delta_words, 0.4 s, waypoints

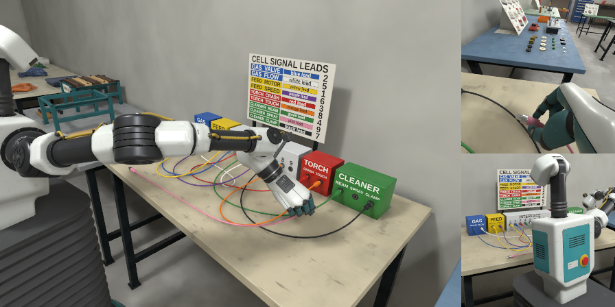R 213 486 688, 44 86 26, 51 -1 -86, 3, tips 16 33 124, 16 58 125, 6 45 63, -10 44 56, -22 41 51. Base. Camera 587, 0 42 91, 100 -1 0

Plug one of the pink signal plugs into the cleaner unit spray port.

R right 9 down 9 away 1 tipaway 0 close 3t501510497i501491497m500500501r500500500l500500500 B555430533
